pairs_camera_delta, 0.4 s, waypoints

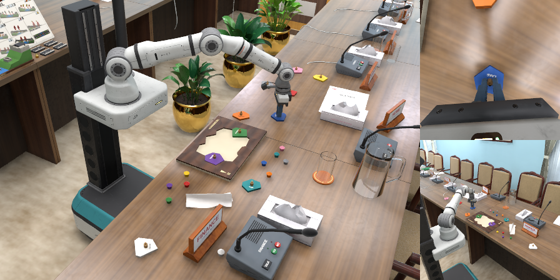R 333 -128 2016, -3 80 60, -3 -60 80, 12. Base. Camera 1105, 3 -80 -59

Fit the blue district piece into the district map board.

position x=-7 y=-29 z=-33 rotation rx=+0.0 ry=+0.4 rz=+0.3 grip=-12
